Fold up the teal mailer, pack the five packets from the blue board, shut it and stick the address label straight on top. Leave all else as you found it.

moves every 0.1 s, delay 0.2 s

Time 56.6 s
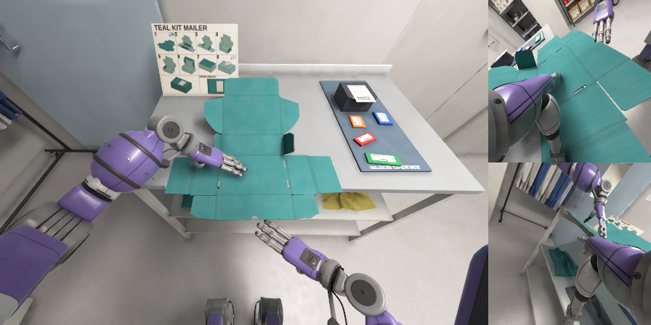C554 R524646272473594523429465561096t495473613i527644596m504654602r482645597e565587180 L473627328492600501400492497096t481523609i528357597m505342597r487356598e415581268 E500554

hold
L493508498
L494501498
L494495499t497502498i499497497m504500500r494497497
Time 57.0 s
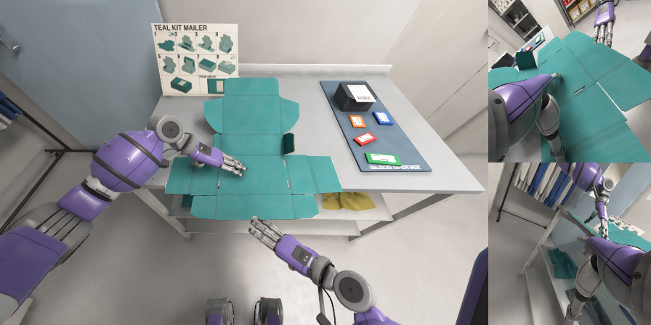C554 R523646273473593523429465561096t495473613i527645596m504654602r482645597e565587180 L473626328492600501400492497096t482522610i527359599m501344599r487357600e415580268 E500554

R500500501 L495492499i498493491m510496495r488494491
L498488500i497491489m514495493r486493491
L501485501t499504497i500497496m508498496r495496494
L501490500i501501502m498502503r503497497
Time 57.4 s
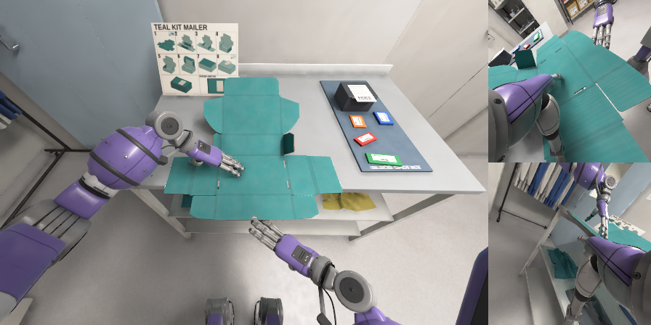C554 R523646273473594523429465561096t495473613i527645596m504654602r482645597e565587180 L472623327487599499401487497096t480519611i526356596m506343598r479354597e414578270 E500554

L500496500i501503504m494504506r506500500
Lm494504506r505501502
Li500502502m497502503r503503503
Lm498500500
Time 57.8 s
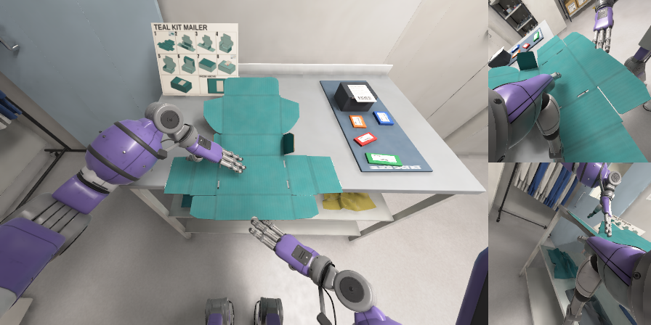C554 R523646273473594523429465561096t495473613i527645596m504654602r482645597e565587180 L472619327485599498401485497096t479523608i526356596m506345600r481353595e414577271 E500554

Lr501502502
L500500499
L500500498
hold
Ri500501499
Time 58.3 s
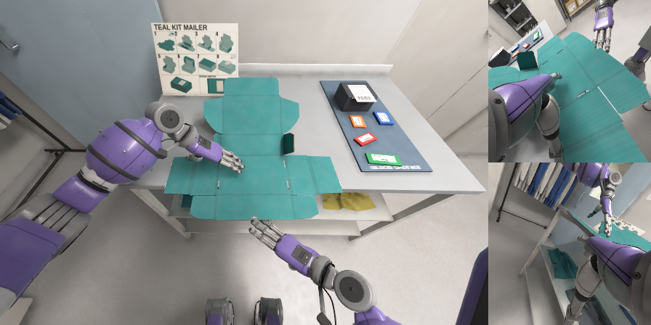C554 R523646273473594523429465561096t495473613i527645596m504654602r482645597e565587180 L472619327484599498401484497096t479523608i526357597m504345601r483355597e414578271 E500554

hold
hold
Lt519505505
Ri500499500
Lt519505504
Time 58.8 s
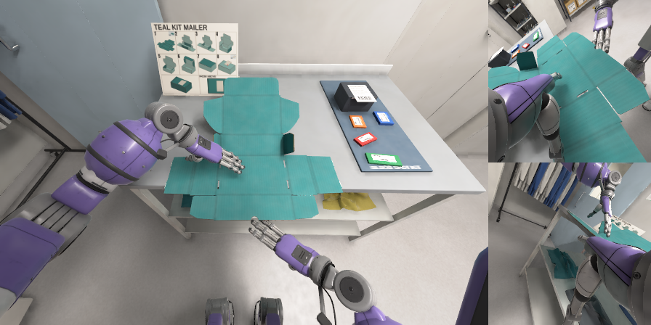C554 R523646273473594523429465561096t495473613i527646595m504654601r482645597e565587180 L472619327484599498401484497096t483524609i526357597m504345601r483355597e414578271 E500554

Ri500498502 Lt519504502
Rm500502497 Lt519504501
hold
hold
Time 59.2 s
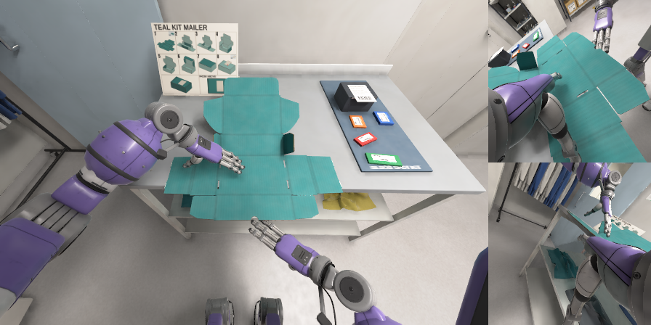C554 R523646273473594523429465561096t495473613i527644597m504654602r482645597e565587180 L472619327484599498401484497096t514529615i526357597m504345601r483355597e414578271 E500554

hold
hold
L512504510501500497500
L523507517501500495500
L518509513501500496500
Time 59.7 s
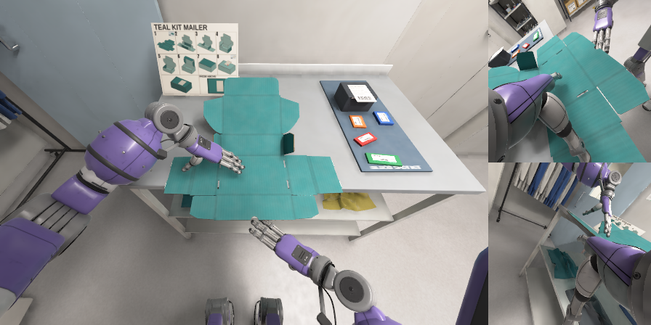C554 R523646273473594523429465561096t495473613i527643597m504654602r482645597e565587180 L472619327485599498401485497096t517529615i526357597m504345601r483355598e416578272 E500554

L507509505
L500510500
L499511500
L500511500
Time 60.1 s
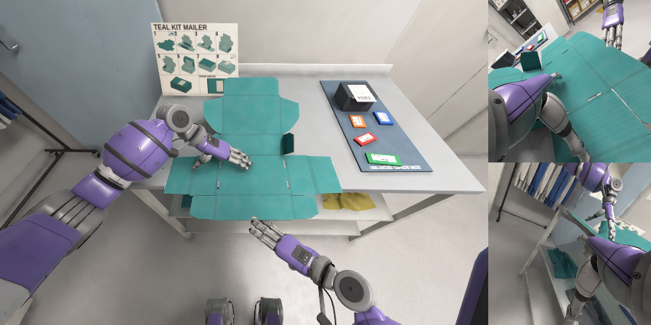C554 R523646273473594523429465561096t495473613i527643597m504654602r482645597e565587180 L479623332490599499401490497096t517529615i526357597m504345601r483355598e420579273 E500554

L500510500m500498498
L500509499t500503498m500497496
Lm500496493
L499508499i501500500m500495493
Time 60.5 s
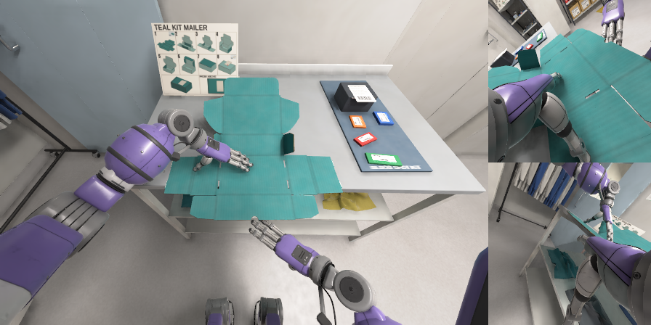C554 R523646273473594523429465561096t495473613i527643597m504654602r482645597e565587181 L479626332491600500401491497096t517531614i526357597m505342596r483355597e420580273 E500554

Lm499496494r499500501
R502500502 Lm499499498
R509500508 L498507499499500501500m500506508r499502503
R516499514500499500500
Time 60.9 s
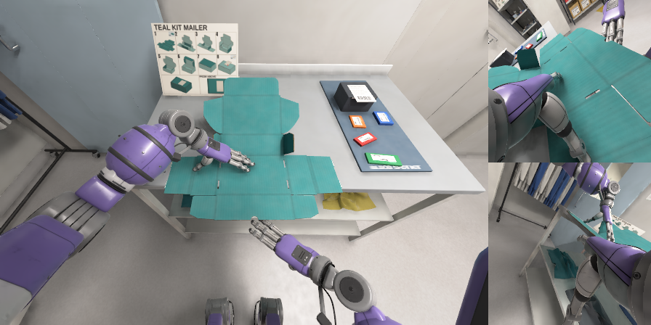C554 R523646273473594523429465561096t495473613i527643597m504654602r482645597e566587181 L479626332490600500401490496096t517532613i527356596m504338589r482354596e421580273 E500554

R516495515
R512490511500498500500 Lt501498501i500501501m501501501r500496494
R507484505500496500500 Lt501497502i499501502m501499499
R505479501500494499500 Lm501497496r500495493
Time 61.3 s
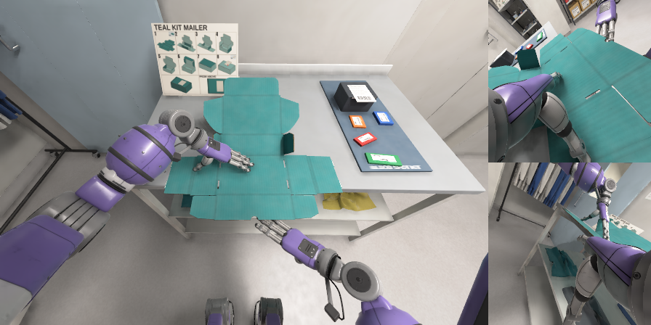C554 R529645278473593523428465560096t495473613i527643597m504654602r482645597e571588185 L479626332491600500400491496096t518532613i527356596m504342596r482355597e420580273 E500554

R504476500499492499500r500501499 Lt497495503i499502502m501497495r499495493
R505476501499491499500r500503497 Lt493494503i499501500m501499499r499496493
R506477507500488500500e522501519 Lt491495502i499499498m501501502r500501501
R508480513501486501500r500504495
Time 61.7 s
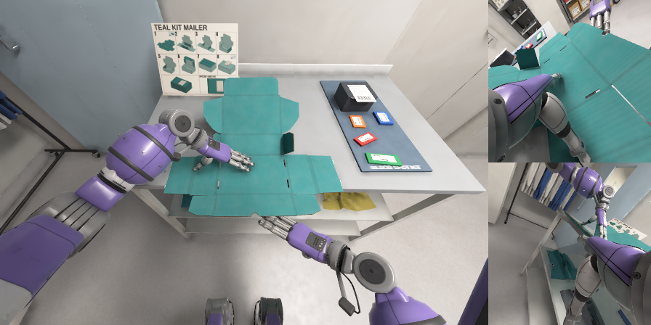C554 R531637278472594519422467553096t495473613i527643597m504654602r482643599e579587188 L479626332490600500401490496096t517531614i527355595m504339592r482350590e421580273 E500554

R509481517500486500500r500504495
R510482517499487499500r499504495 Lt481496499i501506508m500508512r500498498
R510483518499488496500r498503494 Li502508510m501511514r500496493
R510484518499490494500r496504493 Li504509510m502512515
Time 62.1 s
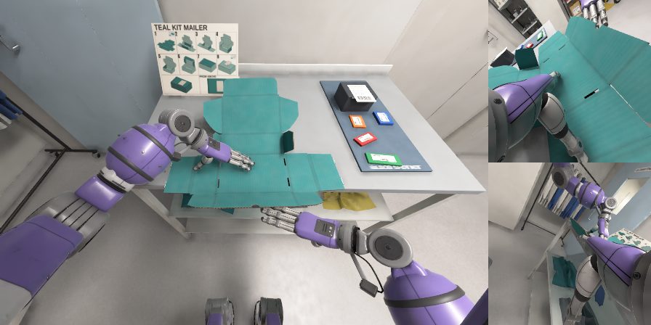C554 R535627283470595512412468535096t495473613i527643597m504654602r484646597e589588201 L479626332490599500401490495096t513531613i525354593m503340593r482352594e420580273 E500554

R511484518498491494500r494504494 Lt491497500i505511511m505509511r500503504
R511485518497491494500r492504494 Lt494497500i505509509m506504506r500506508
R509485520498492492500r490504494 Lt494496500i504508507m507500500
R506486521498494490500r490504493
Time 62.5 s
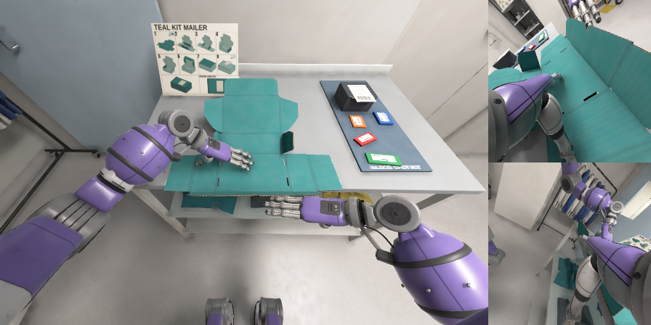C554 R539622289478597506405477523096t495473613i527643597m504654602r484646597e597587217 L479625333492600501400492495096t496528612i528359599m503344599r482351592e420580273 E500554

R505486521498494489500
R504487521498494489500r494504493 Lt487496497i496496495m497499498r500500501
R503489522498495490500r497504493 Lt485496496i493494493m494498496
R503492524499496491500r501503495 Lt486496496i492494493m492496494
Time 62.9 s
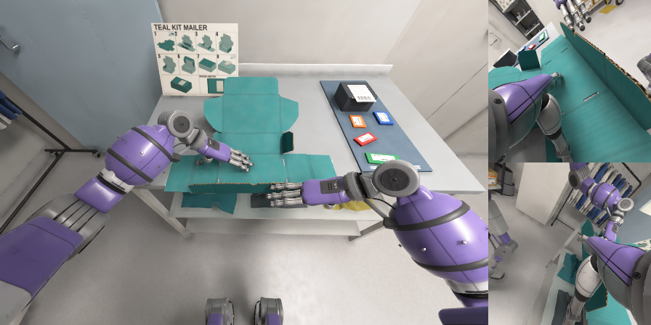C554 R543616297493600501401493511096t495473613i527643597m504654602r479648594e600584234 L479626332492600500400492495096t492527611i529359599m507343597r482355597e420580272 E500554

R502495526499497492500r504499501 Lt490496496i495497497m495495492r502502502
R501498524500497493500r504493508 Lt494496498i501502503m500496494r503500500
R501500516500498495500r501490512 Lt501498501i505503504m506500499r506500500
Rr495492510 Lt508503504i507503504m506505509r508503503
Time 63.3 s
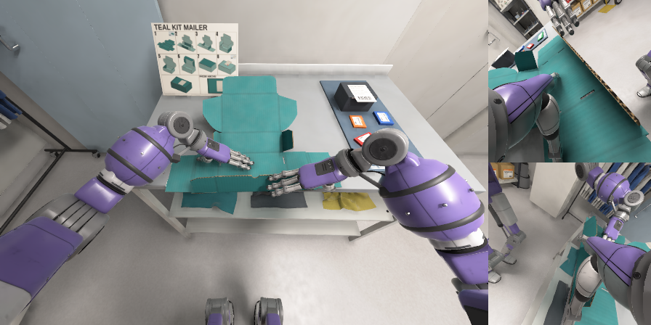C554 R545613306506600500400506504096t495473613i527643597m504654602r485649592e599582248 L479627332491600500400491495096t474522605i521352591m499338590r480352594e420581272 E500554

Rr489494507 Lt510505503i510503503m503505508r508504505
Rr488494506 Lt511504504i511504504m503506509r504507507
R500502501r487496504 L499504498t512502504i508505504m503508511r499509510
Rr488497502 Lt510500504i502506506m504509512r495511511
